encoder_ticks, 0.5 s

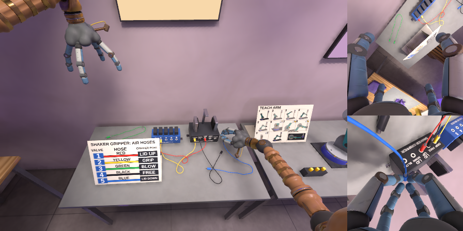R joints 79 42 -91 76 99 -36 -68, 781 -400 113, 71 51 -49, 39 29 87, 14, tips 0 -19 179, 18 2 178, 0 15 176, -15 0 177. L joints 46 106 -78 76 -77 105 -56, 765 334 658, 0 0 -100, 0 -100 0, 195, tips 0 110 179, 110 0 179, 0 -110 179, -110 0 179. Torso joints 516. Base. Camera 120 -4 964, 72 -3 -70, -4 -100 0
2950,2528,1014,2912,3169,1633,1274,14,0,-19,179,18,2,178,0,15,176,-15,0,177,2572,3258,1160,2914,1176,3242,1406,195,0,110,179,110,0,179,0,-110,179,-110,0,179,516,0,0,2048

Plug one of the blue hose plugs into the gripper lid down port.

2901,2518,1065,2849,3242,1632,1269,12,0,-16,177,15,0,177,0,15,176,-15,0,177,2573,3258,1160,2916,1176,3242,1407,195,0,110,179,110,0,179,0,-110,179,-110,0,179,516,0,0,2048
